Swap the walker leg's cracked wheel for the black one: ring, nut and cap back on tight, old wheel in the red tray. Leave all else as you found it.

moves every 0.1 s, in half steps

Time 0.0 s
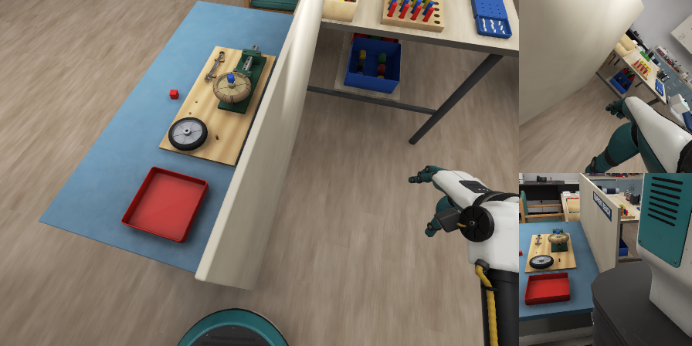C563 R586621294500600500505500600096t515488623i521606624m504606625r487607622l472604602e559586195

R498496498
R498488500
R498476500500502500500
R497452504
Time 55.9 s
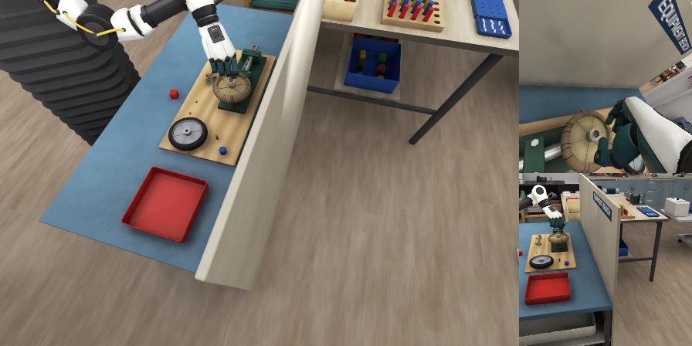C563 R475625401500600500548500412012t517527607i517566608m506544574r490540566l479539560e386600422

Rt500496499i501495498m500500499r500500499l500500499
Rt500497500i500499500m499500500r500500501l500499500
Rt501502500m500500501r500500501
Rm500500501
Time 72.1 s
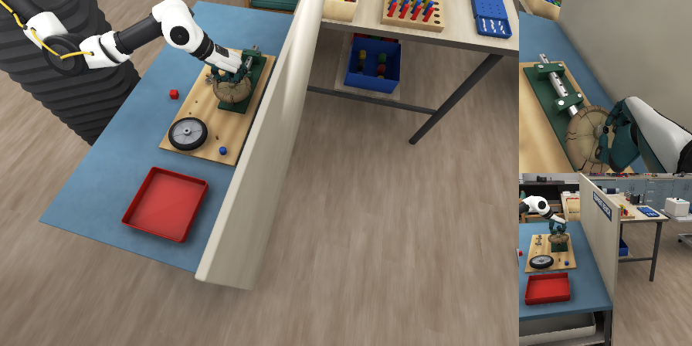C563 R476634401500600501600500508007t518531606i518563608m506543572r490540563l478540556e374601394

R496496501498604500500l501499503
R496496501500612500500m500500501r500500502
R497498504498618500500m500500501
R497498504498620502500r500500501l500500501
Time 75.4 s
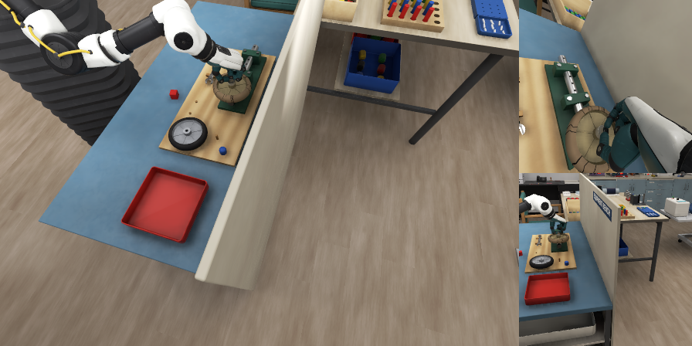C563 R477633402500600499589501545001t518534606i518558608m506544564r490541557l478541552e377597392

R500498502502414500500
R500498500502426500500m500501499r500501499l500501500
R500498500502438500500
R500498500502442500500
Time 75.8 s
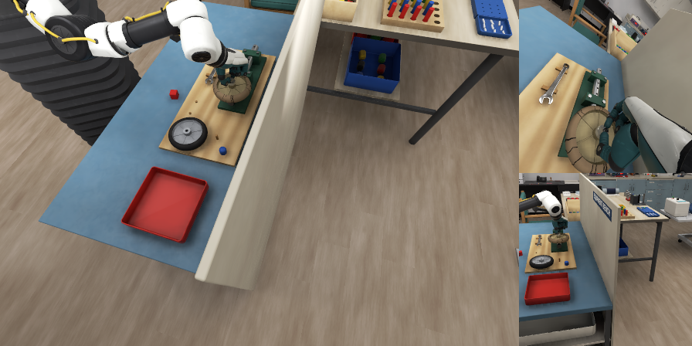C563 R477633402500600499551500586002t518534606i518558608m506545562r490542556l478542551e389588394

R500498500502446502500
R498498502500464502500
hold
hold
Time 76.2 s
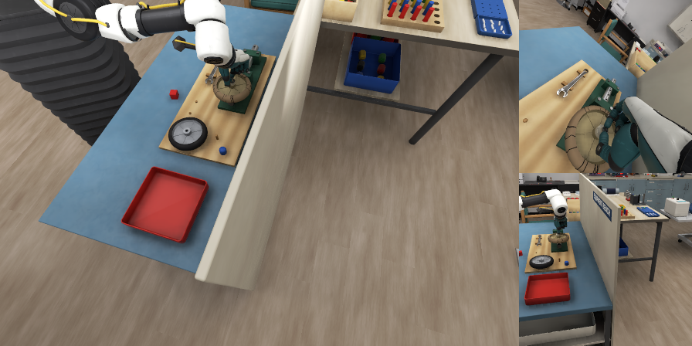C563 R477633402500600499527501596002t519535606i518558608m506545562r490542556l478542551e397579399

hold
R496498501502504500500t500507497i501493497
R496498499502512500500t500501500i500499500
R496500497500534502500t500498500i500502500
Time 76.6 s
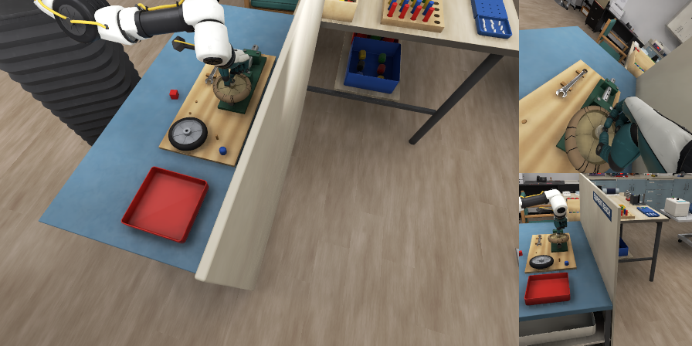C563 R477633402501600500530500595002t519534606i518558608m506545562r490542556l478542551e396580398

R496500497500554502500t500496500i500504500
R494498499500564500500
R494494501502570500500t500499500
R496494501502578500500m500499503r500499502l500499501
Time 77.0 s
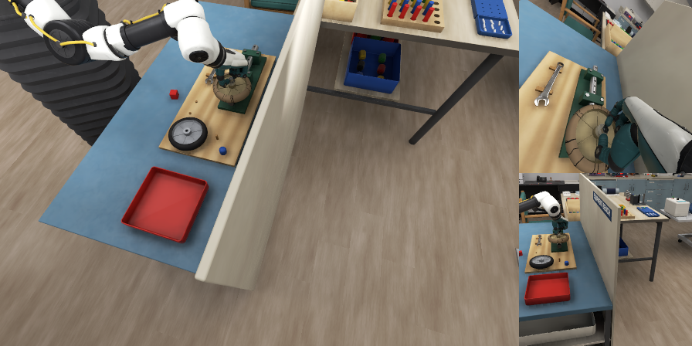C563 R477633401500600499568501574007t519531606i518562608m506545562r490542556l478542551e383592391

R496496501500586500500
R495498503500592500500m500499504r500499503l500499501
R496498501500594498500t499499500i499501500m500499506r500499504l500500501
R498498502500598498500m500500506r500499504l501498505
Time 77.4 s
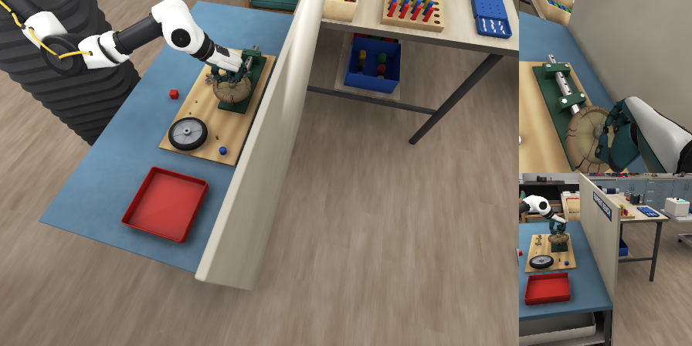C563 R476633401500600500599500517006t519531606i518562608m506543567r490541560l478541552e374601394

R496498501498604500500m500500506
R496498501498612502500m500500502r500500502l500500502
R495498503498618502500m500500502r500500502l500500502
R497498504500622502500m500500502r500500502
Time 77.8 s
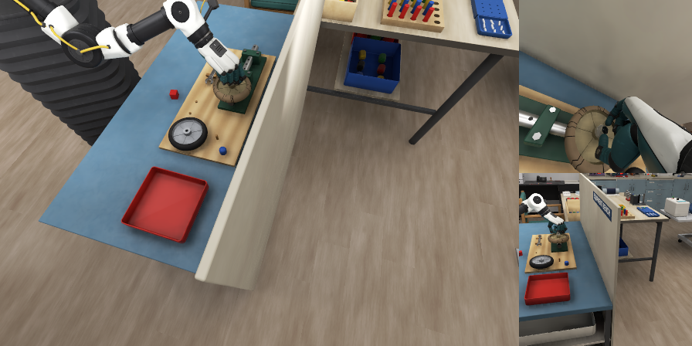C563 R476633401500600501581500441007t518531606i518563608m506543572r490540563l478540557e377605412

R497496506498618502500r500500502l501499503
R497496506498614502500r500500502l501500502
R495496505498596502500
R495494503498578502500
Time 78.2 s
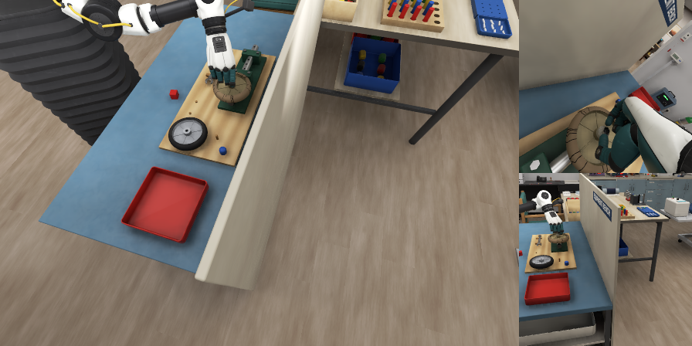C563 R476634402501600500513500401007t518531606i518563608m506543574r490540566l479539560e391594427

R496494501500566502500
R495494503500558502500
R495496503500534500500
R495496503500512500500
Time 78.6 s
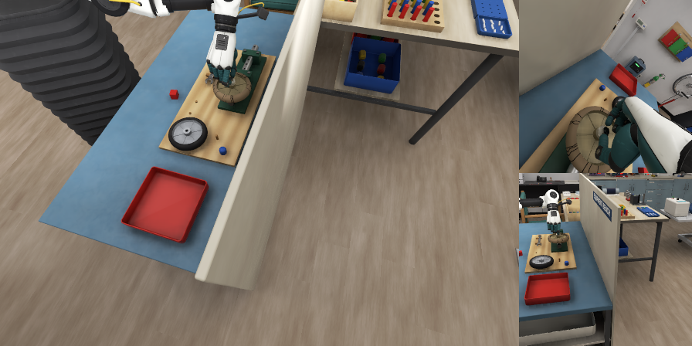C563 R476633402500600500474500403007t518531606i518563608m506543574r490540566l479539560e401581432

R496496501
hold
Rt500505500i501495500
R498496502500498500500
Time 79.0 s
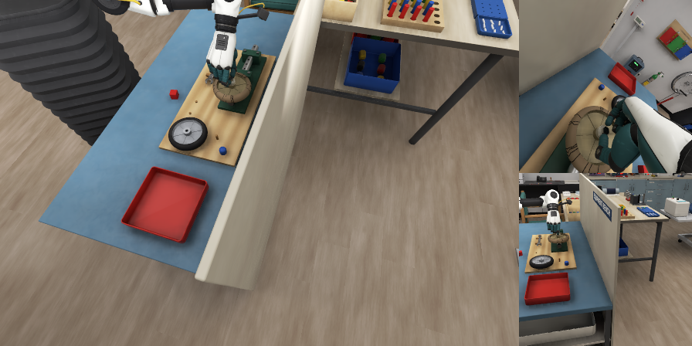C563 R475633402500600500473500404006t518532606i518562608m506543574r490540566l479539560e401581432

R498496502500496500500i501495500
R496496501500494500500t500497500
R496496499500488500500t500502498i500495497m500500499r500500499l500500499
R496496499500466500500t501508495i502491494m500500497r500500497l500500497
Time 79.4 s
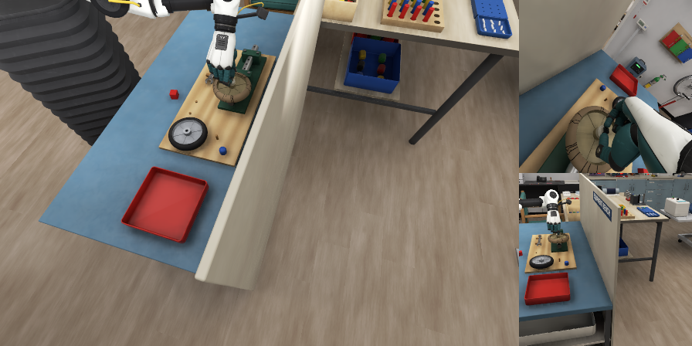C563 R475633402500600500478500402003t518533606i518558608m506543574r490540566l479539559e400583431

R498496500500444500500t501513494i502489493
R496496499500434500500m500500497r500500497l501500497
R498496500500420500500t502513494i502488494m500500497r500500497
R498496498500398500500m500500497r500500497l501501498
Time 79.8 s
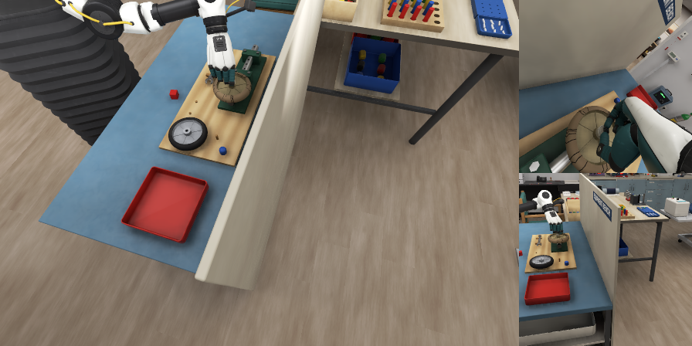C563 R476633402499600500526500403001t517534606i518558608m506543570r490540562l479539556e389597426

R498496498500384498500m500500497r500500497l500500498
R498498498500380498500m500500497r500500497l500500498
R500498500500380500500
R500498500500382500500t501513493m500500497r500501498l500501498
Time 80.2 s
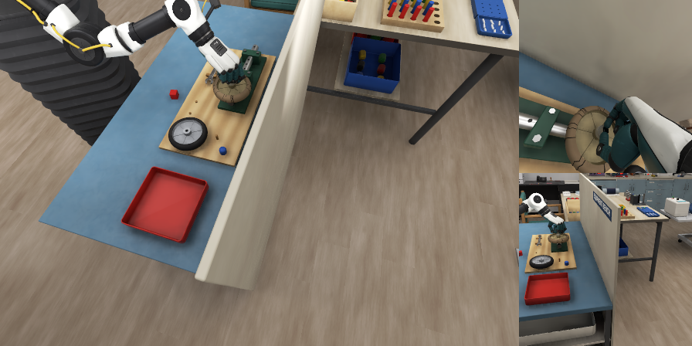C563 R476633401499600500590500457001t518534606i518558608m506543566r491540558l479540553e376605409

R500498500500390500500
R500498500502398500500
R500498502502402500500m500501499r499501499l500501499
R500498502502406500500
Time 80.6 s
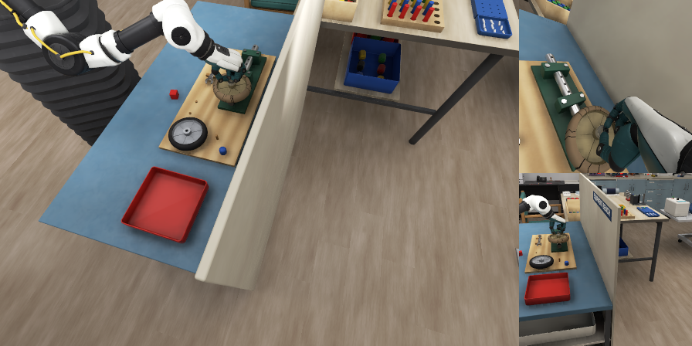C563 R477633401500600499594501533001t518534606i518558608m506544564r490541557l479541552e376599393

R500498502502410500500
R500498502502416500500m500501499r500502499
R500498500502428500500
R498498500502438500500
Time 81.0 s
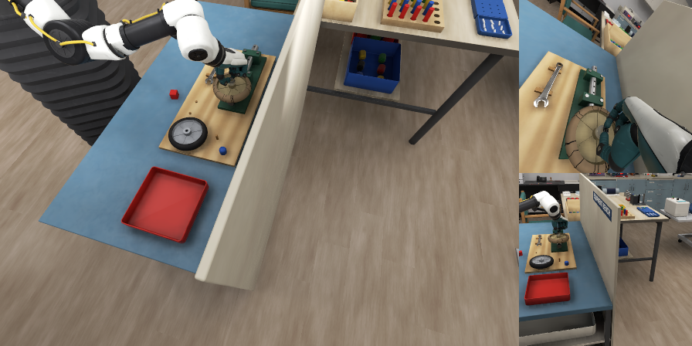C563 R477633402500600499558501581002t518534606i518558608m506545563r490543556l478541551e386589393

R498498500502442502500
R498498502502448502500
R498496502500468502500
hold
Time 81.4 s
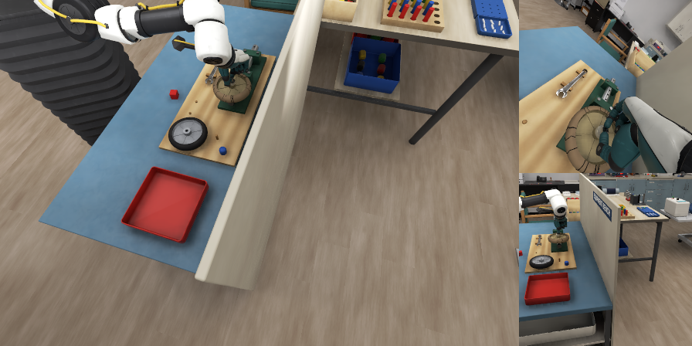C563 R477633402500600500527500596002t518534606i518558608m506545563r490543556l478541551e397579399

hold
R498496500502502500500t500512493
R498496500502506500500t500506497i501494497
R498496500500512500500t500499500i500501500
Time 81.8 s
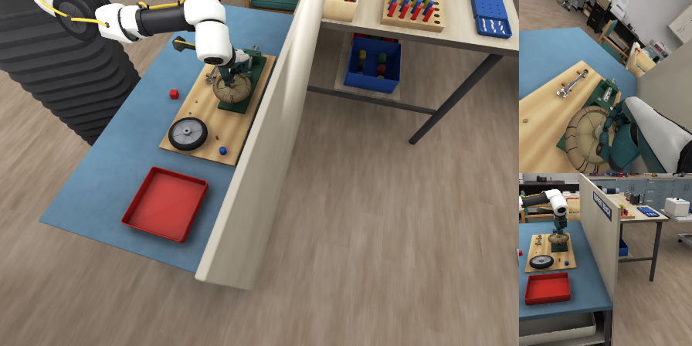C563 R477633402500600500527500596002t518534606i518558608m506545563r490543556l478541551e397579399

R498498498500534502500t500497501i500502500
R496498497500554502500t500496500i500504500
R494498499500564500500t500497500
R494494501502568498500t500499500
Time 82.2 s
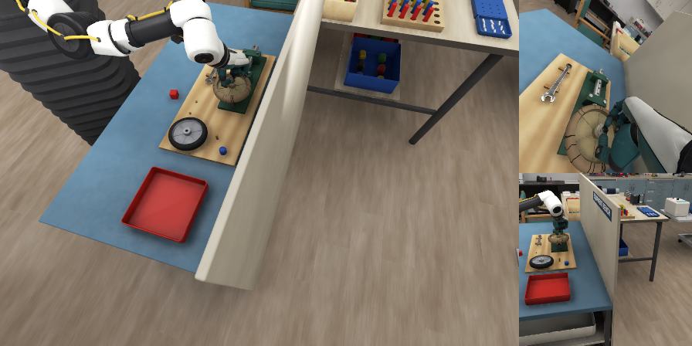C563 R477633401500600499558501582007t518531606i518561608m506545563r490543556l478541551e387589393

R493494503502578498500i500502500m500499503r500498502l500499502
R493496503500586500500i499501500m500499505r500497503l501498503
R495498503500590500500t499500500m500498507r500498506l500498505
R498498502500594500500m500499507
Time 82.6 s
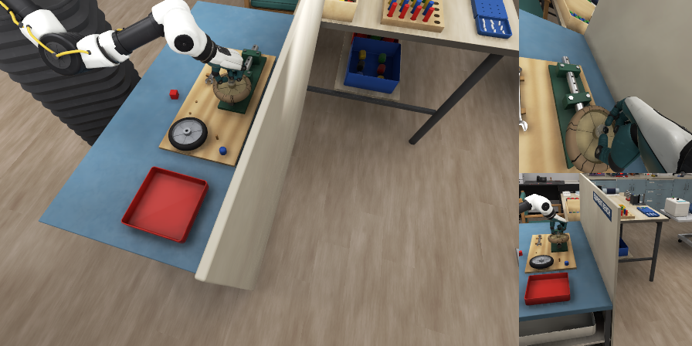C563 R476633401500600500594500534007t518531607i518563608m506544568r490540560l479539554e376599392

R498498502500598500500m500500506r500500503l500500502
R498498502500606500500m500500502r500500502l501500502
R496498501498612500500m500501502r500500502
R495498503498618502500r500500502
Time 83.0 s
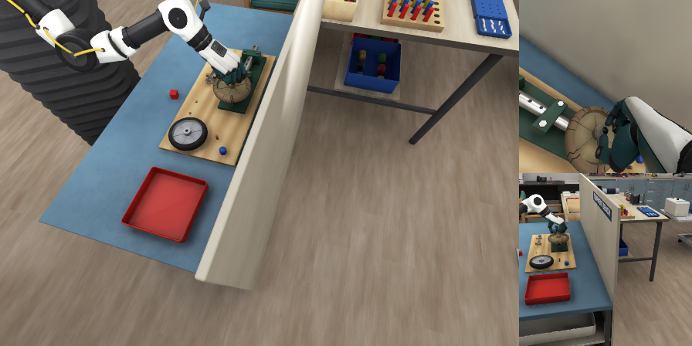C563 R476633401500600501591500459007t518531607i518563608m506543573r490540563l479539558e375605407

R495498505498618502500r500500502l500500502
R497498506498618502500m500500501r500500502
R495498503498616502500
R495494503498598502500
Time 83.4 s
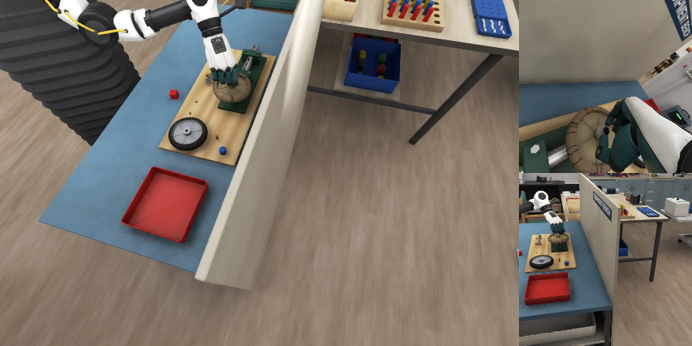C563 R476634401501600501529500404007t518531607i518563608m506544574r490540566l479539559e388598425

R495494505500578502500
R497496504500568502500
R495496503500558502500
R495494503500534500500
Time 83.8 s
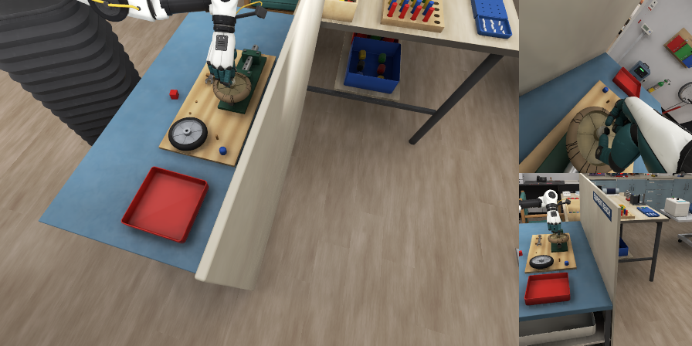C563 R476634402500600500478500403008t517531607i518563608m506544574r490540566l479539559e400583431

hold
hold
hold
hold
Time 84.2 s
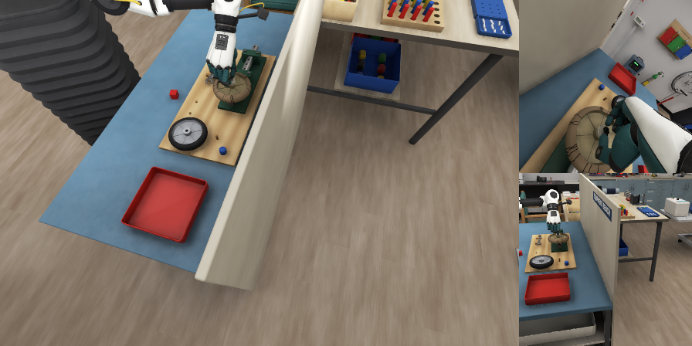C563 R475633402501600500473500404008t517531607i518563608m506544574r490540566l479539559e401581432

R498496502500498500500t500505500i501495500
R498494502500496500500
R496494501500494500500i501494500
R496496501500490500500t500498499i500499499
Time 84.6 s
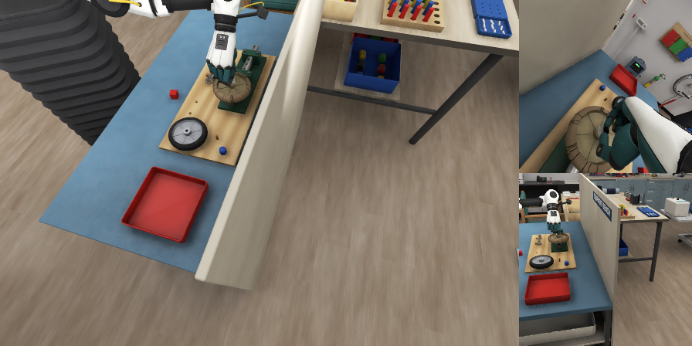C563 R475633402500600500476500403002t518534607i518559609m506544574r490540566l479539559e401582431

R496496499500468500500t501503497i501495497m500500499r500500499l500500499
R496496499500444500500t501509495i502491494m500500497r500500497l501500497
R496496499500432500500t501512494i502488493
R498496500500418500500m500500497r500500497l501501497
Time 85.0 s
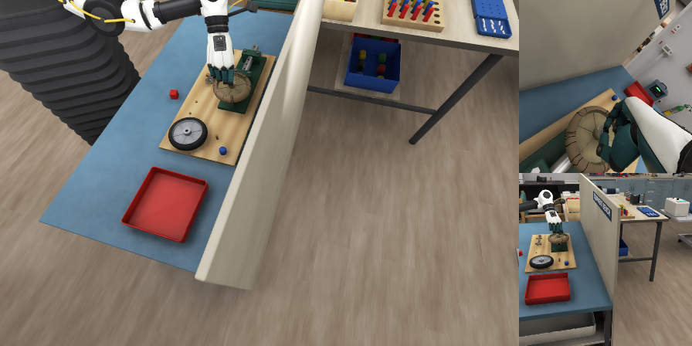C563 R475633402500600500517500401002t518534606i518558608m506544572r490540563l479539557e392593428

R498496498500398500500t501513493i502487493m500500497r500500497
R498496498500382500500m500500497r500500497l500500498
R500498498500380498500m500500497r500500497l500500498
R502498500500382498500m500500497l500500498
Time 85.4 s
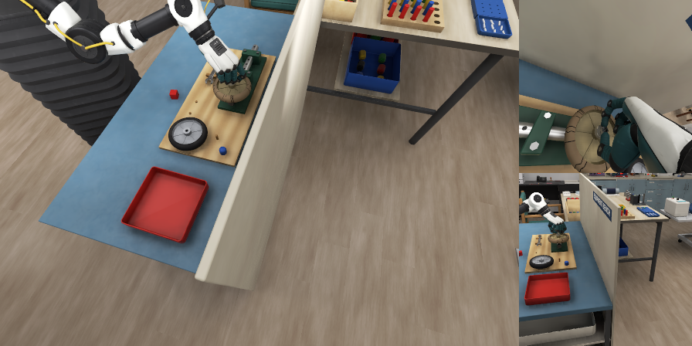C563 R476633401500600500585500447001t516535606i525557608m506544568r490540560l479540554e378605413

R502498502500384500500t503512493m500500497r500501497l500501498
R502498502500388500500
R500498502502398500500t504512493m500500497l500501498
R500498502502404500500i496488492m500501498r499501499
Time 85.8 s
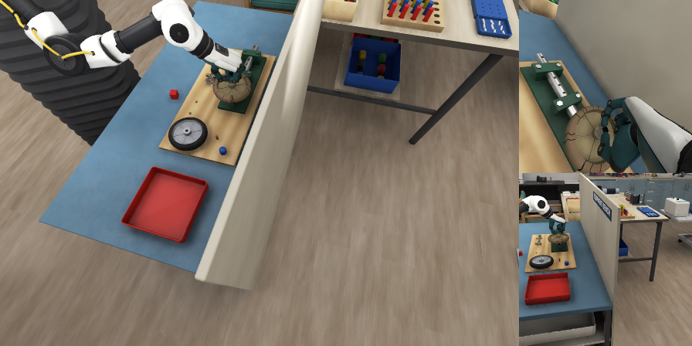C563 R476633401500600499597500524000t516535606i525557608m507544564r490541557l478541552e374601395

R499498504502406500500
R500498502502408500500
R500498500502414500500t504512494i503487493m500501499r500501499l500501500
R500498502502426500500
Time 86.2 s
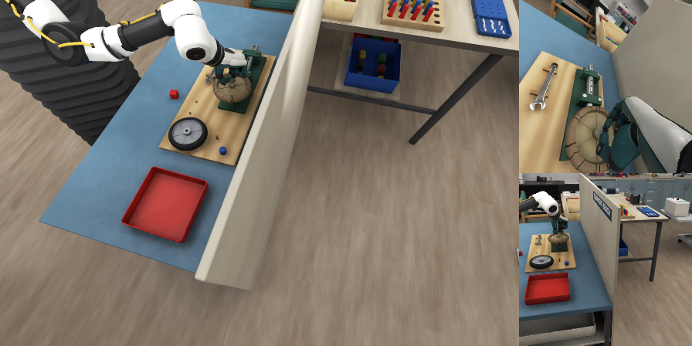C563 R477633402500600500563500578002t519534606i518558608m506545563r490542556l478542551e383592391

R498498502500438502500
R498498502500442502500
R496498501500448500500
R496498501500470500500
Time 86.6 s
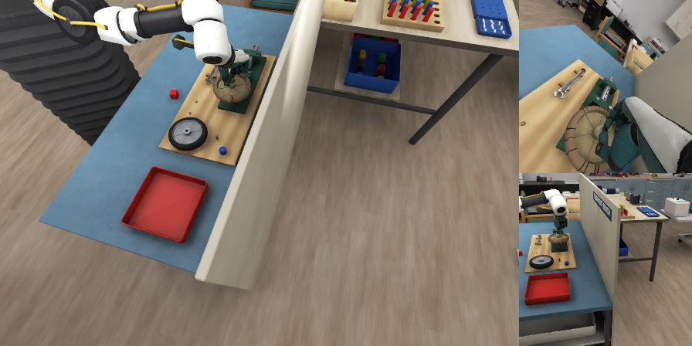C563 R477633402500600500528500596002t520534606i518558608m506545563r490542556l478542551e396580398

hold
hold
R494498499500504500500t500511494i502489493
R494498499500512500500t500505497i501495497
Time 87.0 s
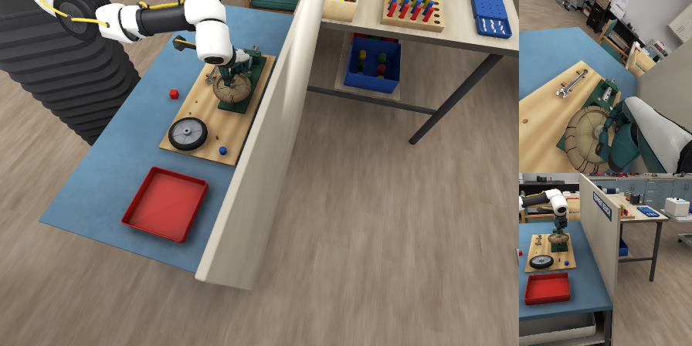C563 R477633402500600500528500596002t519534606i518558608m506545563r490542556l478542551e397579399

R496498497500534500500t500499500i500501500
R496498497500554500500t501497500i500502500
R494498497500564498500t501495502i500504500
R494496499500572498500t501496501
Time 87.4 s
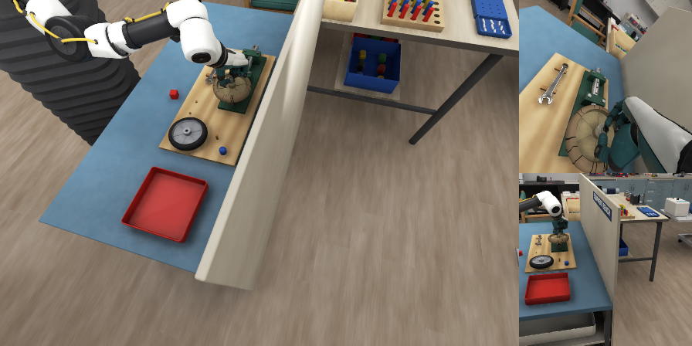C563 R477633401500600499563501578008t520531607i518562608m506545563r490542556l478542551e387589393

R496496501500580500500t500499500
R498496502500584500500t500501499
R495496503500590498500
R495496503500594498500t499501500i499501500m500499503r500499502l500499501
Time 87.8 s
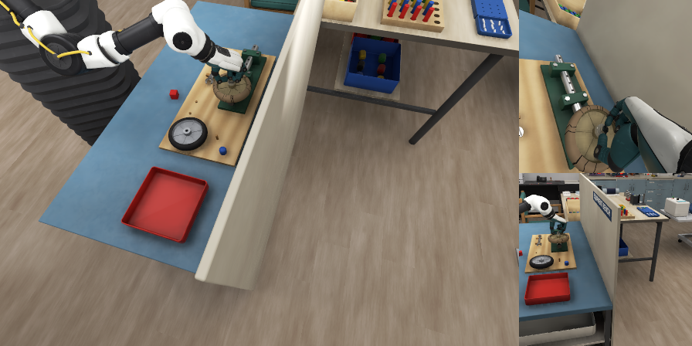C563 R476633401500600500597500525008t520531606i518562608m506545563r490542556l478542551e376599392

R495496503500598498500t498500500m500499506r500497503l501498505
R497496504498604500500r500499506l500499503
R496498501498610502500m500500506r500499504l501498503
R495498503500616500500m500500505l501498503
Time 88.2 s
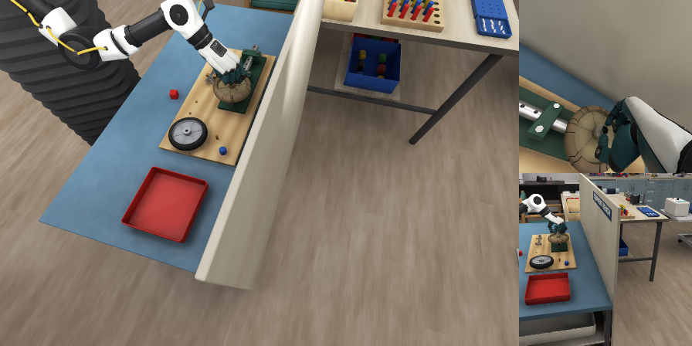C563 R476633401500600501587500450008t518531606i518564608m506544570r490540562l478539555e375605407

R495498505498620500500m500499505r500500502
R497496506498620502500r500500502
R497494506498614502500r500500502l500500502
R497494506498598502500r500500502
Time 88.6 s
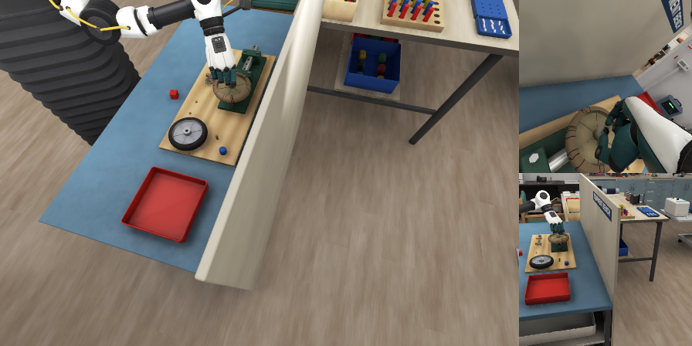C563 R476633401501600500520500402008t518531606i518564608m507543574r490540564l479538558e388598425

R495494503498578502500r500500502
R495494503500568502500l500501501
R495494503500556500500
R497494504500534500500
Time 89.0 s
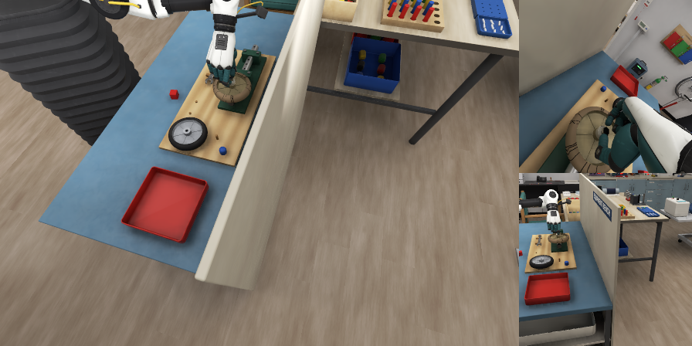C563 R475633402501600500475500403008t518531606i518564608m507543574r490540566l478539560e400583431

hold
R496496501
hold
hold
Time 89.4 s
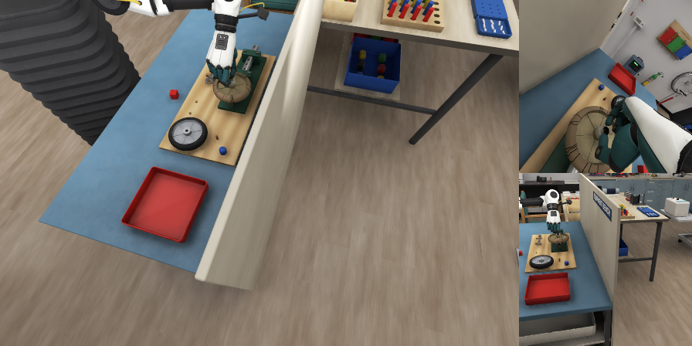C563 R475633402500600500473500404008t518531606i518564608m507543574r490540566l478539560e401581432

R498496502500498500500t500505500i501494499
R498496502500496500500
R496496501500494500500i501495500
R496496499500490500500t500498500i500499500
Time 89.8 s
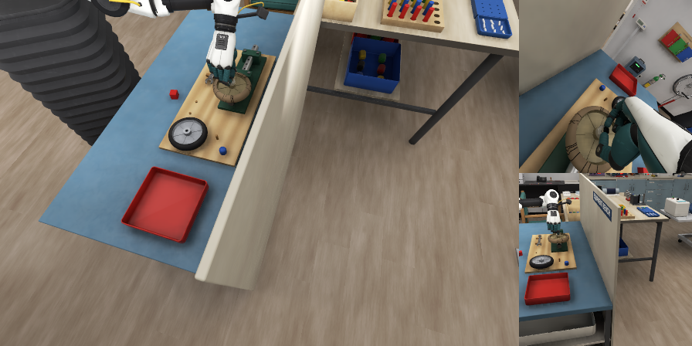C563 R475633402500600500476500403002t518534607i518559608m507543574r490540566l478539560e401582432

R496496499500468500500t500503498i501495497m500500499r500500499l501500499
R496496499500444500500t500508495i501491494m500500497r500500497l501500497
R496496499500432500500t501512494i502489493
R498496498500418498500i502490494m500500497r500500497l501500497
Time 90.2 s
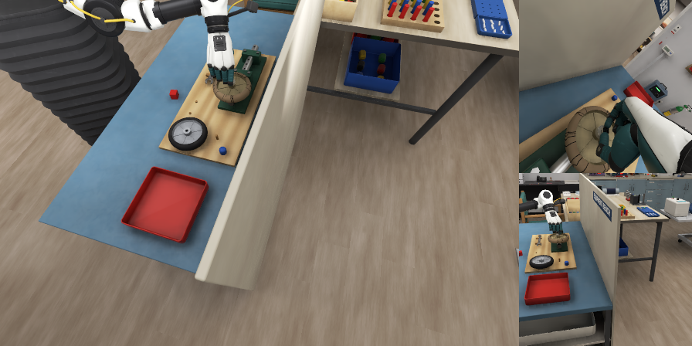C563 R475633402500600500518500402002t518534606i518558607m507543571r490540563l479539557e392593428

R498496498500398498500t501513493i502488494m500500497r500500497
R498496498500384500500m500500497r500500497l500500498
R500496498500380500500m500500497r500500497l500500498
R500496498500380500500m500500497r500500497l500500498
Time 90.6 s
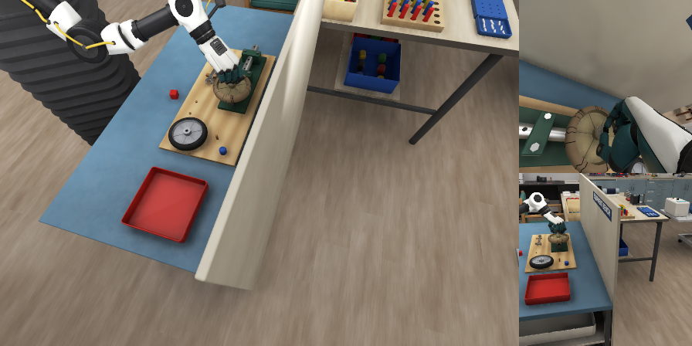C563 R476633401500600500585500448001t518534606i518558607m507543567r490540560l479539554e378605414

R500496500500382500500
R500496500500390498500m500500497r500501498l500501498
R500496500502396498500
R500496500502404500500
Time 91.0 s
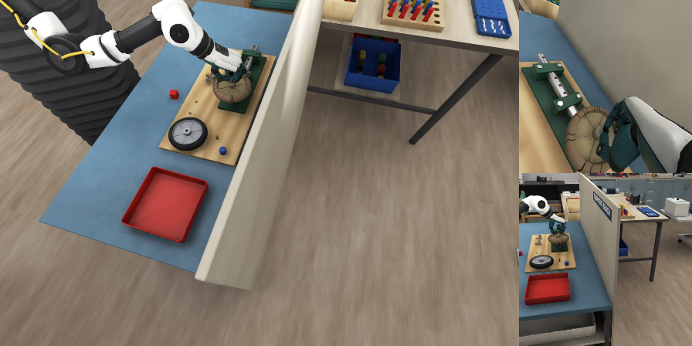C563 R476633401500600499597500525001t518534606i518558608m507543564r490540557l479540552e374601395

R500496500502408500500m500501499r499501499l500501499
R498496500502410500500
R498496500502414500500
R498496500500426500500m500501499r500502499l500501499
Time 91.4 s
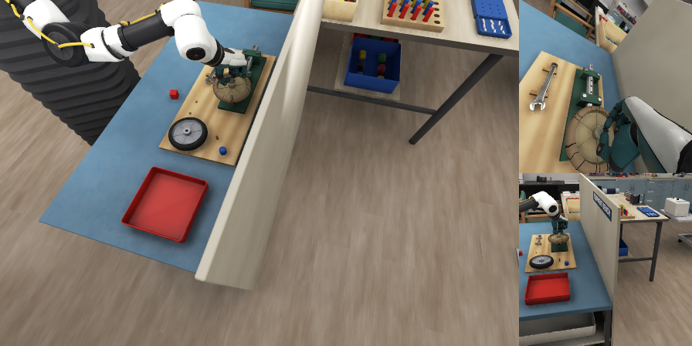C563 R477633402500600500563500578002t518534606i518558608m507544563r490541556l478541551e383592391

R498496500500438500500
R498496500500442502500
R498496500502448502500
R498496500502468502500
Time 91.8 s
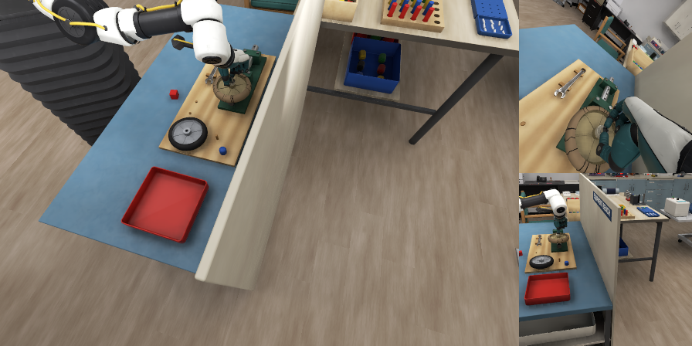C563 R477633402500600500528500596002t518534606i519558608m507545562r490543556l478542550e396581398

R496496499
hold
hold
R496496499500506500500t501508496i502492496
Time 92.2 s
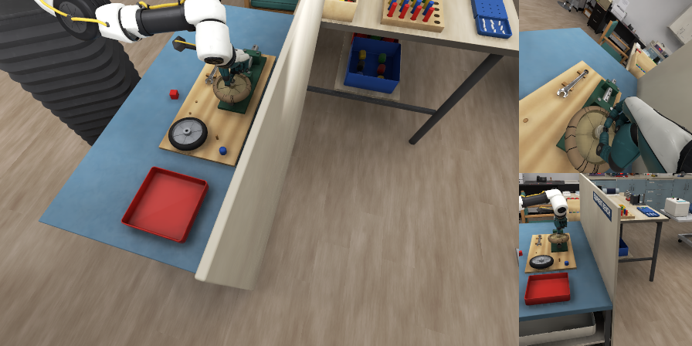C563 R477633402500600500526500596002t518534606i519558608m507545562r490543556l478542550e398579399

R496496499500514500500t500502499i500498499
R496496497500534502500t500498500i499501500
R496498497500554502500t500496500i499504500
R494498499500564500500
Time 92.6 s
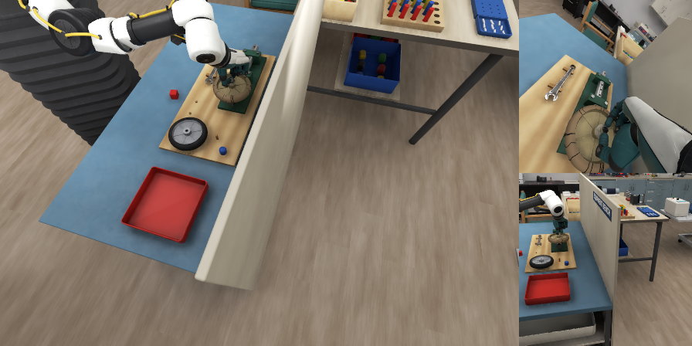C563 R477633401500600499552501585006t518532606i518561608m507545562r490543556l478542550e390586395

R494496499502570500500t500499500
R496496501502578500500
R496496501500586500500
R495496503500592498500
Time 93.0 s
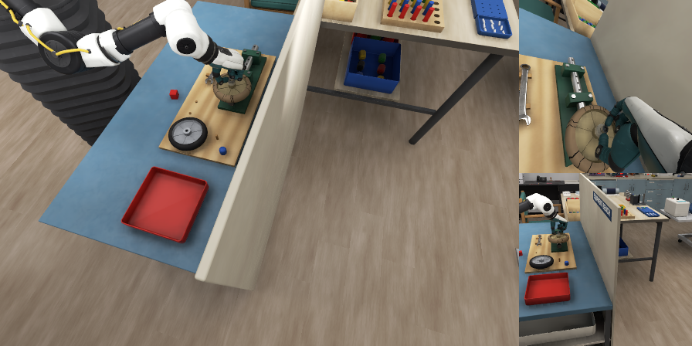C563 R476633401500600500591501542007t518532606i518562608m507545562r490543556l478542550e378596391

R495496503500592498500i500501500m500499505r500499502l500499501
R496498501500598500500m500499506r500498506l501498505
R498498502500604500500t499499501m500500506r500499505l500498504
R496498501498612500500m500500506r500499503l501499506
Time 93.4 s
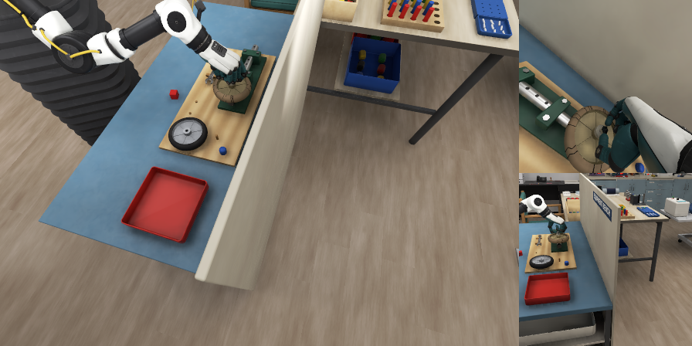C563 R476633401501600501595500469007t518531606i518563608m507544569r490541561l478540555e374604402

R495498503498618502500m500499505r500500502
R495498505500620502500m500499504r500500502l501499504
R497498506500618502500r500500502l500500502
R497498506498614502500r500500502l500500501
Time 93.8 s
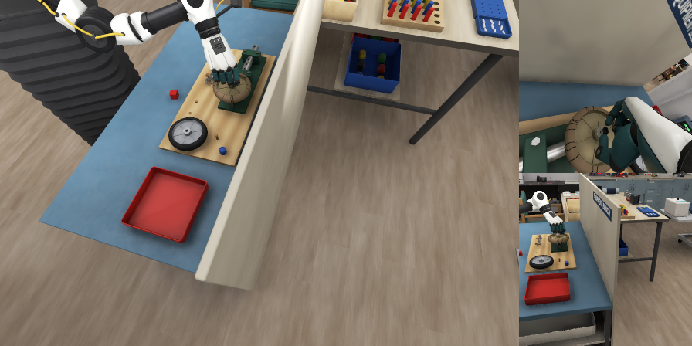C563 R476633401501600501539501408007t517531607i518563608m507543574r490541563l479539559e384601421

R495496505498596502500r500500502
R495494505497576504500r500500502
R495494503500566502500
R497494504500558502500
